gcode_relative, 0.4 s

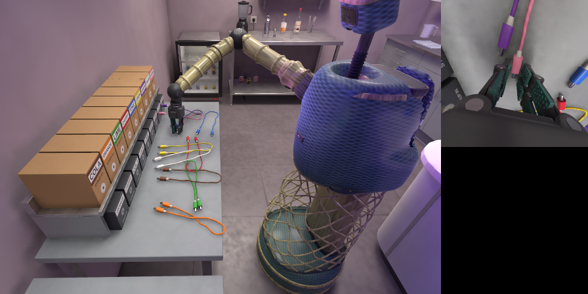R 744 -400 871, 6 11 -99, -92 40 -1, 22. Base. Camera 675 780 1637, -12 -78 -61, -99 15 1

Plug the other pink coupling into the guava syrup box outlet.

G91 G1 X-15.5 Y-30.3 Z0.2 A-0.1 B0.0 C3.4 S22.0
